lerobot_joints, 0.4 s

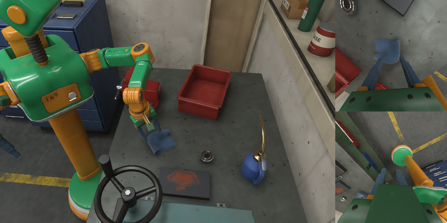R joints 129 68 -89 116 -52 110 -42, 261 -209 186, -2 14 -99, -98 -17 0, 30. L joints 111 36 -110 90 -82 93 43, 400 207 72, 1 23 -97, -12 -96 -23, 52. Torso joints 741. Camera 876 -102 771, -54 44 -72, 64 77 0
{"right_j1.pos": 129.5, "right_j2.pos": 68.2, "right_j3.pos": -89.2, "right_j4.pos": 116.4, "right_j5.pos": -52.0, "right_j6.pos": 109.6, "right_j7.pos": -41.9, "right_grip.pos": 37, "left_j1.pos": 111.4, "left_j2.pos": 36.0, "left_j3.pos": -109.9, "left_j4.pos": 89.7, "left_j5.pos": -82.0, "left_j6.pos": 93.4, "left_j7.pos": 42.8, "left_grip.pos": 65, "t1.pos": 741.3}

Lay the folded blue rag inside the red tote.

{"right_j1.pos": 129.5, "right_j2.pos": 68.0, "right_j3.pos": -89.2, "right_j4.pos": 116.3, "right_j5.pos": -52.0, "right_j6.pos": 109.6, "right_j7.pos": -41.8, "right_grip.pos": 37, "left_j1.pos": 111.2, "left_j2.pos": 40.8, "left_j3.pos": -108.2, "left_j4.pos": 89.1, "left_j5.pos": -80.0, "left_j6.pos": 92.0, "left_j7.pos": 37.1, "left_grip.pos": 65, "t1.pos": 741.3}
